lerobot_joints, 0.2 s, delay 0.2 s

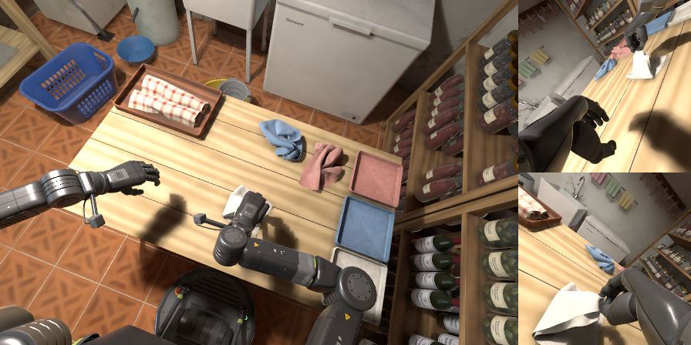R joints 71 21 -85 117 19 -103 92, 459 -20 92, 27 -4 -96, 96 -10 27, 0, tips 15 44 122, 22 57 125, 4 52 123, -13 51 121, -27 53 109. L joints 96 89 -104 128 79 -36 7, 390 291 113, 15 -9 -98, -81 56 -18, 36, tips 15 -21 124, 21 -72 125, 4 -73 125, -12 -73 121, -27 -75 109. Torso joints 330. Base. Camera 251 -48 858, 39 5 -92, 34 -93 9
{"right_j1.pos": 71.2, "right_j2.pos": 20.8, "right_j3.pos": -85.3, "right_j4.pos": 117.2, "right_j5.pos": 19.4, "right_j6.pos": -102.6, "right_j7.pos": 91.6, "right_grip.pos": 0, "right_thumb_x.pos": 15.0, "right_thumb_y.pos": 43.7, "right_thumb_z.pos": 121.9, "right_index_x.pos": 21.6, "right_index_y.pos": 57.2, "right_index_z.pos": 125.4, "right_middle_x.pos": 3.7, "right_middle_y.pos": 52.3, "right_middle_z.pos": 123.3, "right_ring_x.pos": -12.5, "right_ring_y.pos": 50.7, "right_ring_z.pos": 121.3, "right_little_x.pos": -27.4, "right_little_y.pos": 53.1, "right_little_z.pos": 109.4, "left_j1.pos": 95.7, "left_j2.pos": 89.4, "left_j3.pos": -103.8, "left_j4.pos": 127.8, "left_j5.pos": 78.8, "left_j6.pos": -35.9, "left_j7.pos": 6.8, "left_grip.pos": 38, "left_thumb_x.pos": 15.2, "left_thumb_y.pos": -21.1, "left_thumb_z.pos": 124.1, "left_index_x.pos": 21.0, "left_index_y.pos": -72.1, "left_index_z.pos": 125.2, "left_middle_x.pos": 3.9, "left_middle_y.pos": -72.6, "left_middle_z.pos": 125.1, "left_ring_x.pos": -12.2, "left_ring_y.pos": -72.6, "left_ring_z.pos": 121.2, "left_little_x.pos": -27.5, "left_little_y.pos": -74.7, "left_little_z.pos": 109.2, "t1.pos": 329.9, "forward.pos": 0.0, "left.pos": 0.0, "turn_left.pos": 0.0}

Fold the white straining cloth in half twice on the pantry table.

{"right_j1.pos": 70.7, "right_j2.pos": 20.8, "right_j3.pos": -88.6, "right_j4.pos": 116.0, "right_j5.pos": 11.5, "right_j6.pos": -100.6, "right_j7.pos": 93.1, "right_grip.pos": 0, "right_thumb_x.pos": 17.2, "right_thumb_y.pos": 53.3, "right_thumb_z.pos": 118.1, "right_index_x.pos": 20.7, "right_index_y.pos": 47.7, "right_index_z.pos": 122.0, "right_middle_x.pos": 3.8, "right_middle_y.pos": 52.4, "right_middle_z.pos": 123.0, "right_ring_x.pos": -12.5, "right_ring_y.pos": 50.7, "right_ring_z.pos": 121.3, "right_little_x.pos": -27.1, "right_little_y.pos": 53.6, "right_little_z.pos": 109.4, "left_j1.pos": 95.7, "left_j2.pos": 89.4, "left_j3.pos": -103.8, "left_j4.pos": 127.7, "left_j5.pos": 78.8, "left_j6.pos": -35.9, "left_j7.pos": 6.8, "left_grip.pos": 38, "left_thumb_x.pos": 15.3, "left_thumb_y.pos": -20.9, "left_thumb_z.pos": 124.1, "left_index_x.pos": 21.0, "left_index_y.pos": -72.2, "left_index_z.pos": 125.2, "left_middle_x.pos": 3.9, "left_middle_y.pos": -72.6, "left_middle_z.pos": 125.1, "left_ring_x.pos": -12.1, "left_ring_y.pos": -72.7, "left_ring_z.pos": 121.2, "left_little_x.pos": -27.6, "left_little_y.pos": -75.2, "left_little_z.pos": 109.1, "t1.pos": 329.8, "forward.pos": 0.0, "left.pos": 0.1, "turn_left.pos": 0.0}
